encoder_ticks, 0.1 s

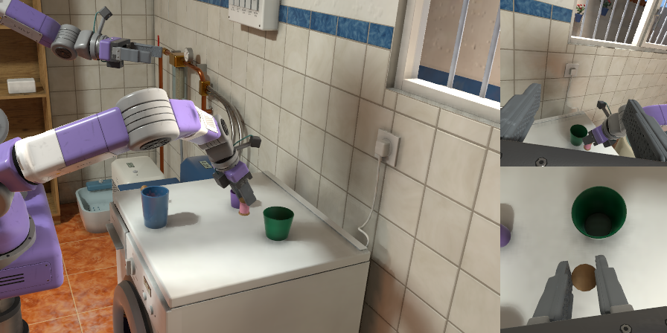R joints 17 56 43 90 91 -46 57, 620 -69 126, 50 8 -86, 17 -99 0, 28. L joints 1 -16 -5 136 108 35 41, 438 151 461, 85 -52 -7, -52 -85 3, 94. Torso joints 268. Camera 71 -1167 699, 42 83 -37, 90 -43 5
2244,2691,2534,3077,3081,1523,2692,28,2054,1866,1988,3595,3277,2443,2520,94,268

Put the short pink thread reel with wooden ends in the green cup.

2219,2740,2545,2928,3145,1490,2574,20,2054,1866,1988,3594,3277,2443,2520,94,268
